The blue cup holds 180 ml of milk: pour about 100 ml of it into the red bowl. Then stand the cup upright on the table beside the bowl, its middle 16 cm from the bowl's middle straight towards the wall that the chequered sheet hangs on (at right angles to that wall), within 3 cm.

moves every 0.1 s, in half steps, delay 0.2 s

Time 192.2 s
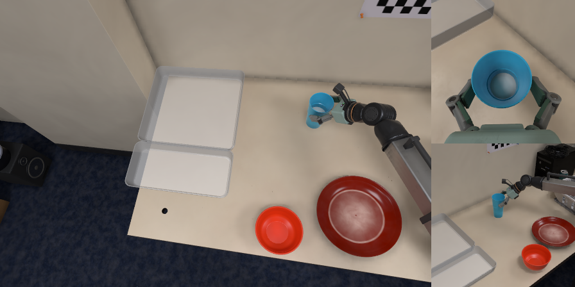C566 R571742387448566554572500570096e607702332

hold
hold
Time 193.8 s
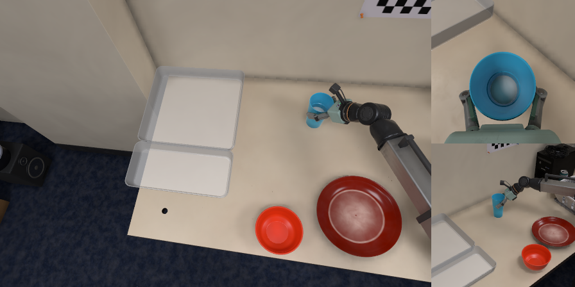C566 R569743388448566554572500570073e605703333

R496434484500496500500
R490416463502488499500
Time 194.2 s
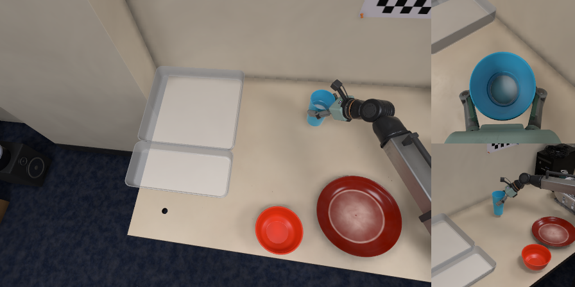C566 R569736387447566553571500571073e605698333

R470440402503472497500
R468464392503468497500
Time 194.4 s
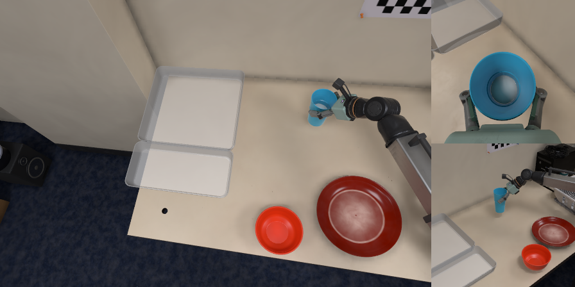C566 R567728381445567550567499575073e605691330

R468478386504466494500
R468490384504466494500
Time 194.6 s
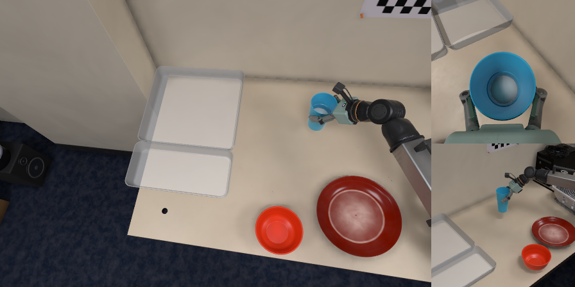C566 R565724373442567546560497580073e605686324

R465498383505468492500
R464504385510470488500
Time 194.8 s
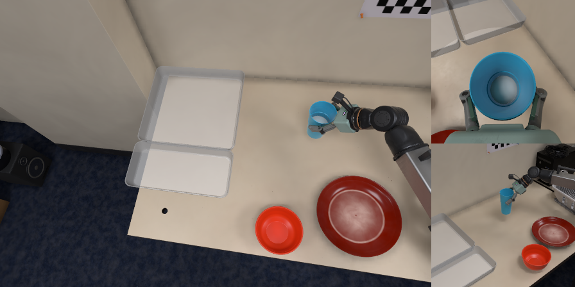C566 R562722363439567541552495585073e604684318

R462506386513472484500
R461508391519476482500
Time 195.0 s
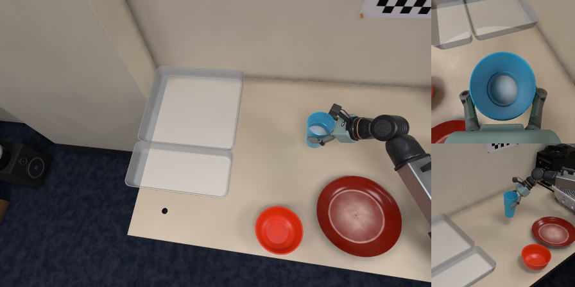C566 R559722354437568537544493590073e603683311

R463510394522480479500
R462512399526484478500
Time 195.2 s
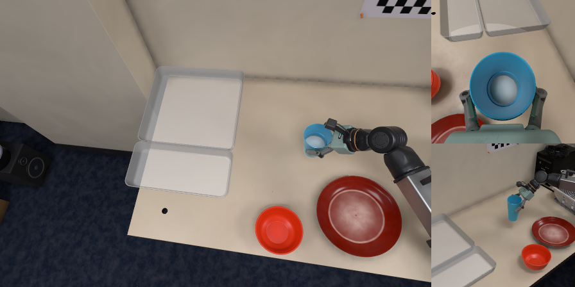C566 R556723344437570534536487592073e600683303

R462514403527486475500
R464516409530488476500
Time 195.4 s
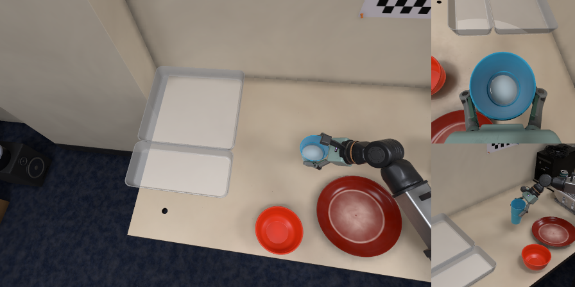C566 R552724335439571536529478593073e597683294

R465520413531490475500
R467522418533492475500
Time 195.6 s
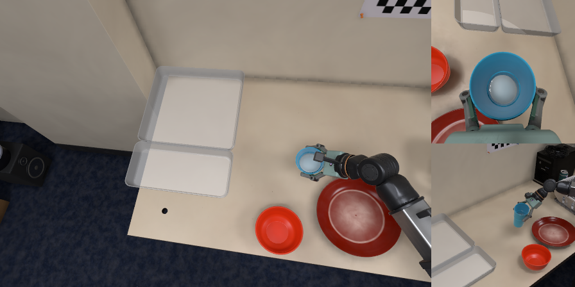C566 R549725327443572539524469592073e593684284

R467524423535494474500
R469526428535496474500
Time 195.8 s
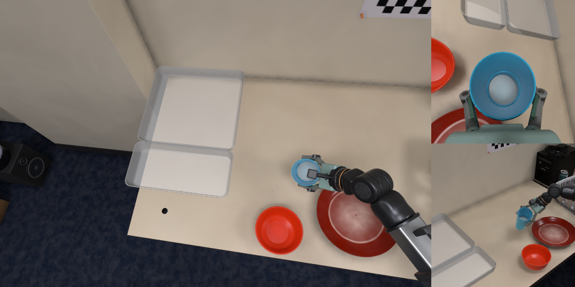C566 R546727320447572544518459589073e589685275

R471526434533498475500
R475526443530498476500
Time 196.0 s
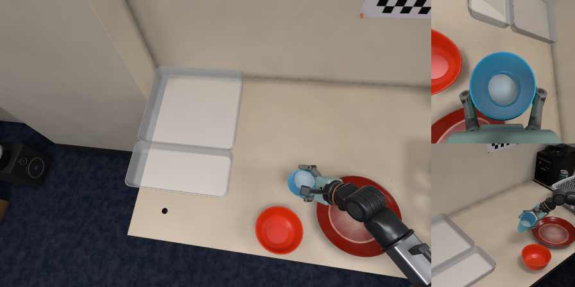C566 R543729313452571551513448585073e585687265

R479522455527500479500
R486518469520500486500
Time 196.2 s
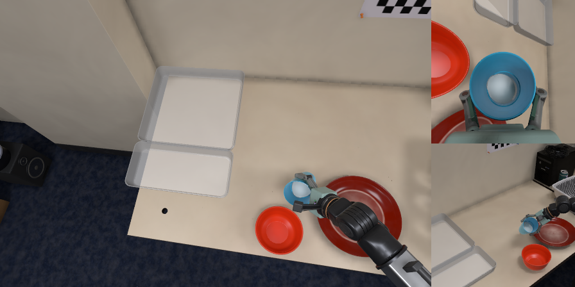C566 R541731308457570558509440579073e581690257

R490512478514500491500
R496506489509498495500
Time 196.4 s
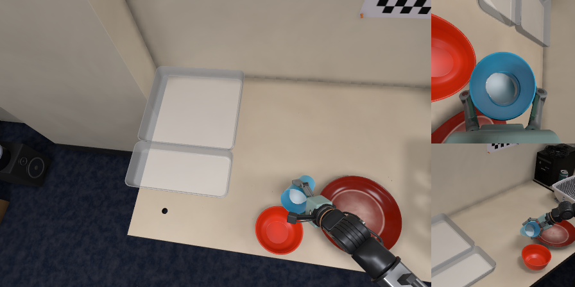C566 R539733304461567563505433574073e577693250

R498502494
hold
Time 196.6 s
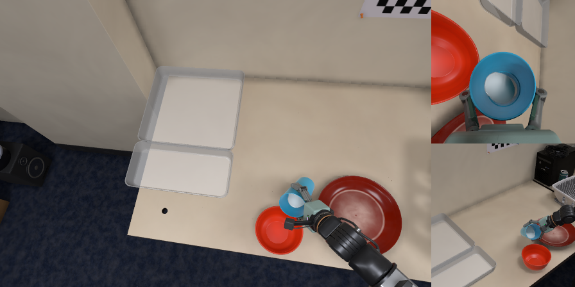C566 R538734303463566566503430572073e575695247

hold
R499500496507502495500
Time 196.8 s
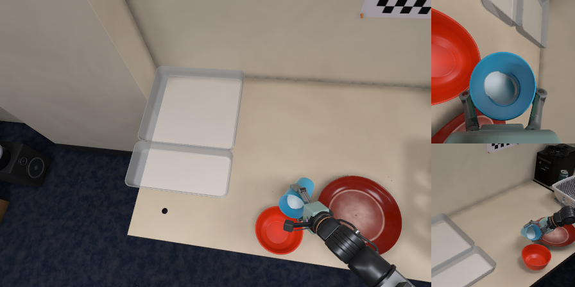C566 R538735302463565566502430571073e575695246

R499502492513502489500
R495504487520502484500
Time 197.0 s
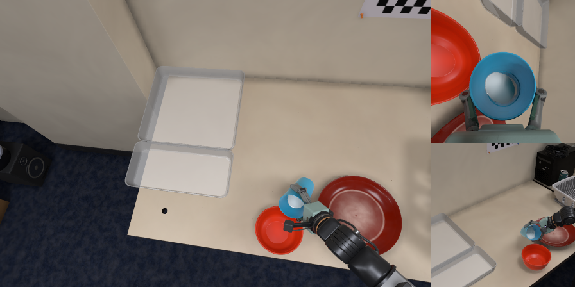C566 R538735302463565566502430571073e575695246

R494504483525500480500
R494504483527500479500
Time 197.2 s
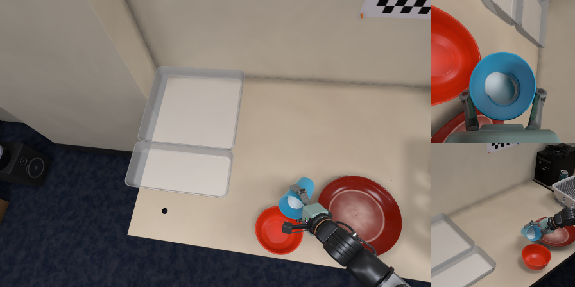C566 R538735302466564569500427568073e574696244

R491504482527500481500
R494502485523500483500
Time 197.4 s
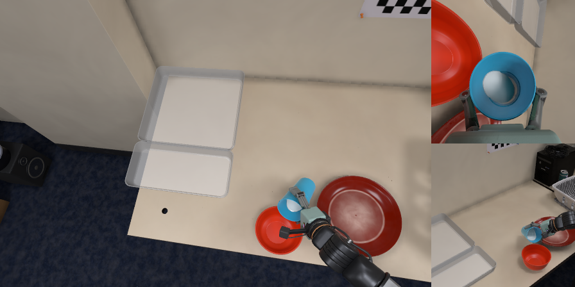C566 R537736300470561573496422563073e572698241

R494500489519500487500
R498498494513500489500
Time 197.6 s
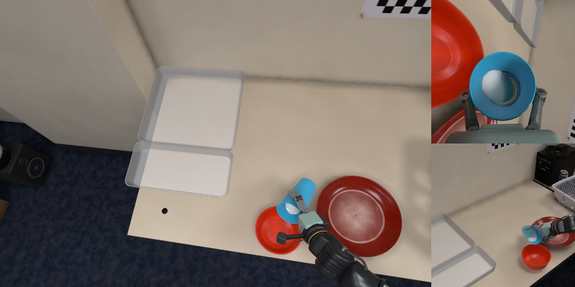C566 R536736299473556578491418556073e570700238

R499498496510500492500
R499498498509500495500
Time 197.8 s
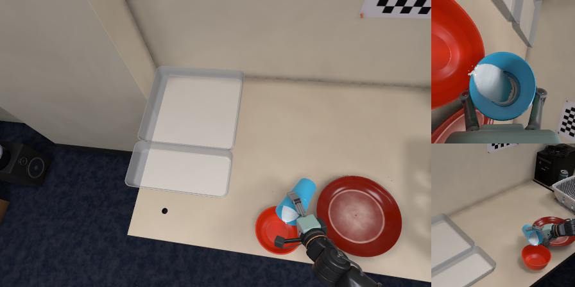C566 R536736298475553581488415552073e568702235

hold
R500500500505500496500
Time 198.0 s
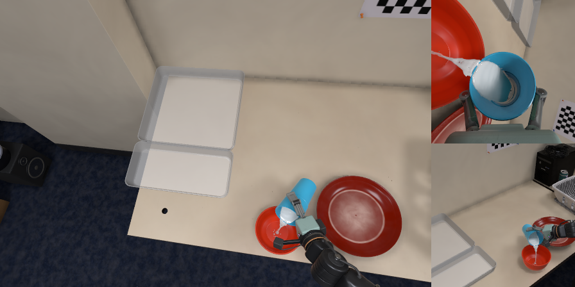C566 R536736298476552582486414550073e568702234

hold
R499498498505500496500
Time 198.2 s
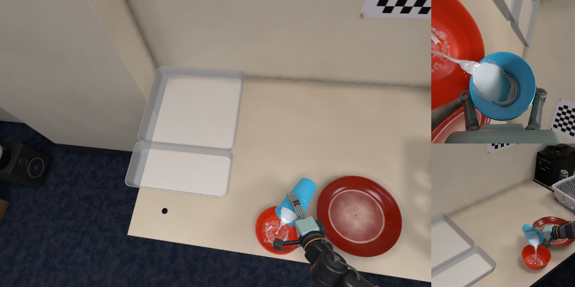C566 R536736298477550583485414548073e567703234

hold
R499498498505500496500
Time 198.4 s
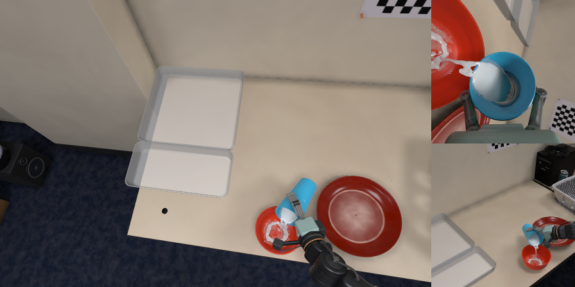C566 R536736298477550584484413548073e567703234

hold
R500498500505500496500
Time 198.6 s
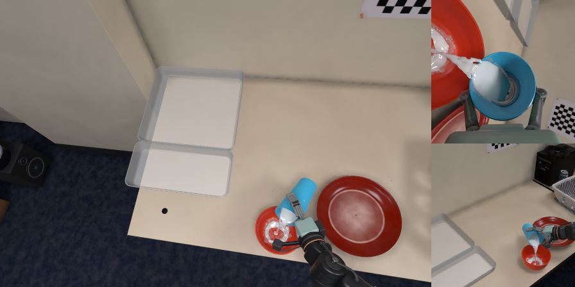C566 R536736298478549584484413547073e567704233

hold
R499498498506500498500
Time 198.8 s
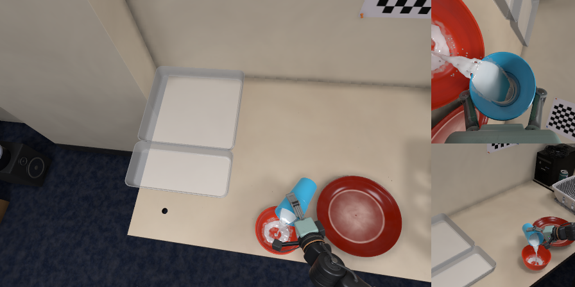C566 R536736298478549585483413546073e567704233

hold
R499498498505500496500
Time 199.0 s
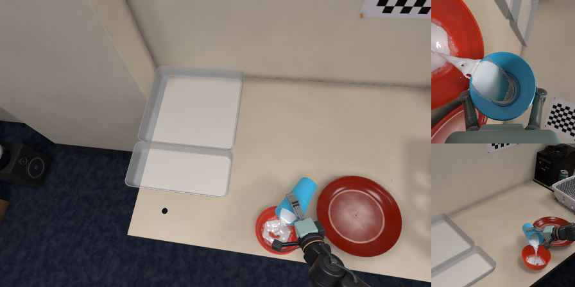C566 R536736298478548585482412545073e566704233

hold
R499498498505500496500
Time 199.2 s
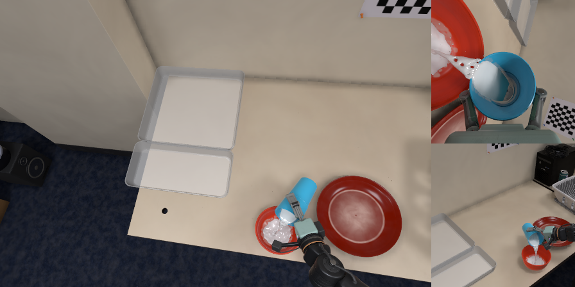C566 R536736297479547586482412543073e566705232

hold
R499500498505500496500
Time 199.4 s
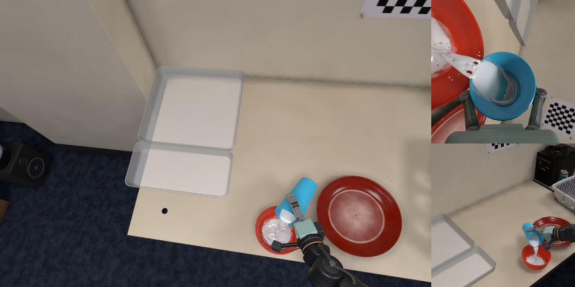C566 R536735297479546586481412543073e566705232

hold
R500500500505500496500
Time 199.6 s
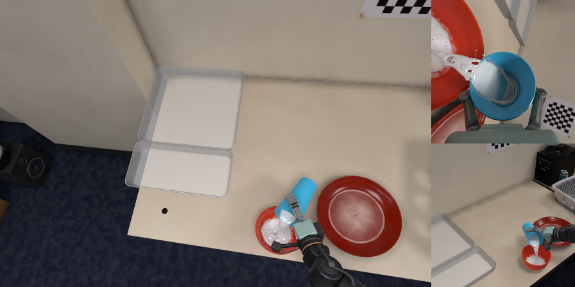C566 R535735297479545587480411542073e566705232

hold
R500498500506500498500
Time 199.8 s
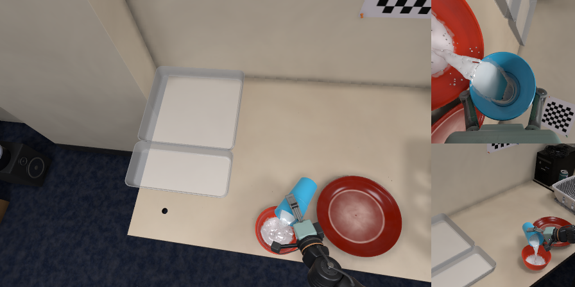C566 R535735297480545587479411541073e565705231

hold
hold
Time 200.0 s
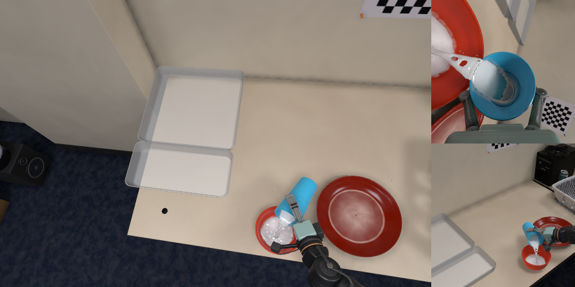C566 R535735297480544588479411539073e565706231

hold
R500500500498500501500
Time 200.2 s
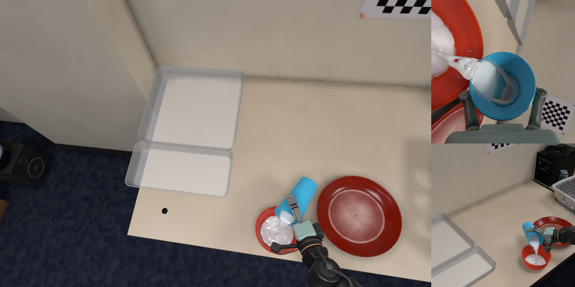C566 R535735297480542588478410538073e565706231

R500500500493500505500
R503502503485500510500
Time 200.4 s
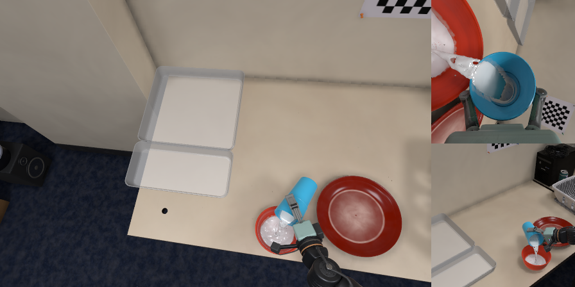C566 R535735297480542588478410538073e565706231

R506504504478500515500
R507502508472500521500
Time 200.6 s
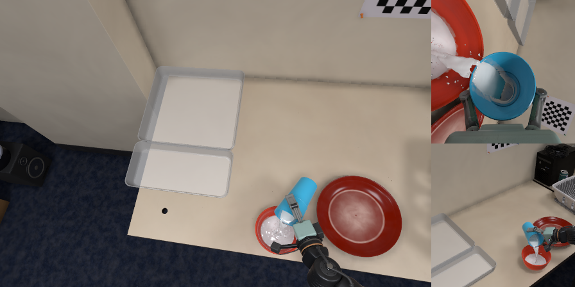C566 R535735297480544587480411540073e565706231

R508500510467500525500
R509496512470500522500
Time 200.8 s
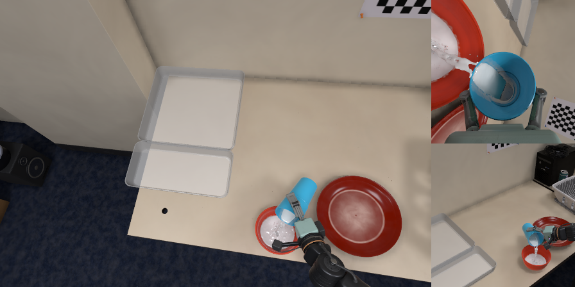C566 R536736298478549584484413547073e566704233

R508496510475500518500
R505494507
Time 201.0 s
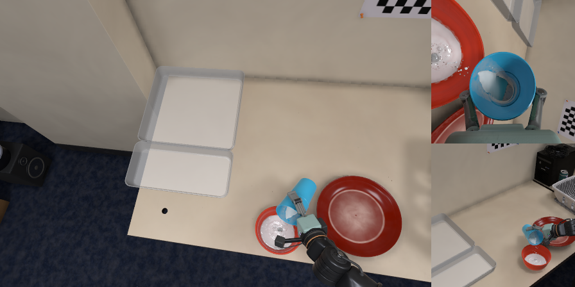C566 R537736299474555579491417555073e569702235

hold
hold
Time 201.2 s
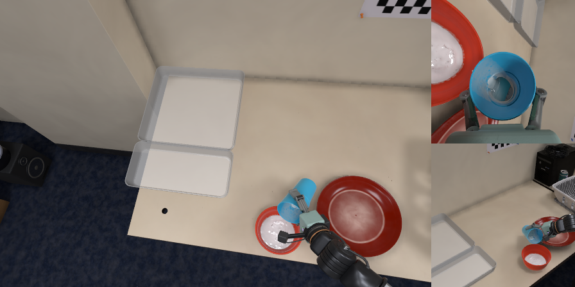C566 R537735299471559575495421561073e571699238

R500500500
R500500500500500500500
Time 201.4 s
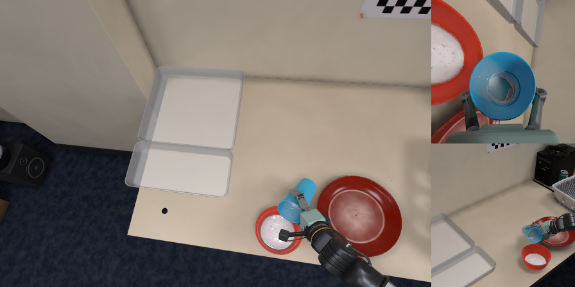C566 R537735300470560574495422562073e572698239

hold
hold
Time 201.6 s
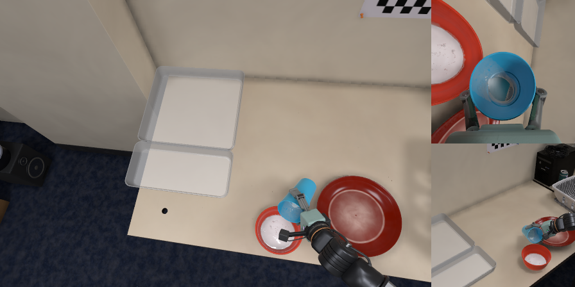C566 R537735300470560574495421562073e572698239

hold
hold
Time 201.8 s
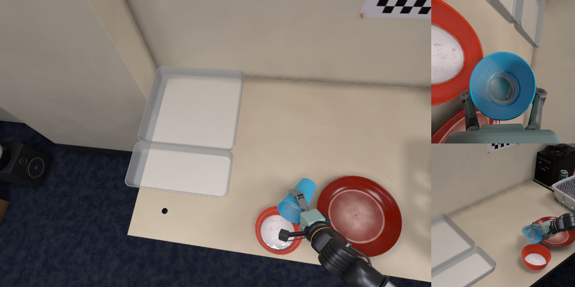C566 R537735300470560574495422562073e572698240

hold
hold
